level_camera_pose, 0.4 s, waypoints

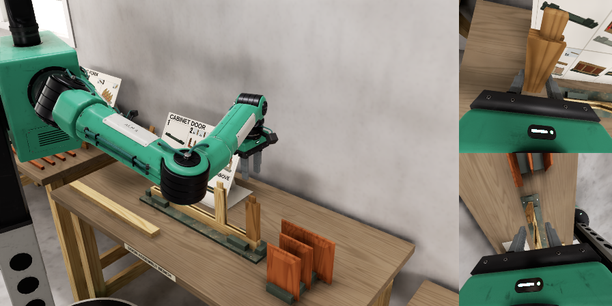R 43 674 1182, -1 100 0, -68 -1 -73, 42. L -378 840 1671, 40 80 44, 73 1 -68, 43. Base. Camera 1775, -1 46 89, 100 3 0
R511669546499600500432499427042 L405710668540580544573501432043 B500500500

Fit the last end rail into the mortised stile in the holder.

R511669545499600500432499427042 L416710637559548565574500433033
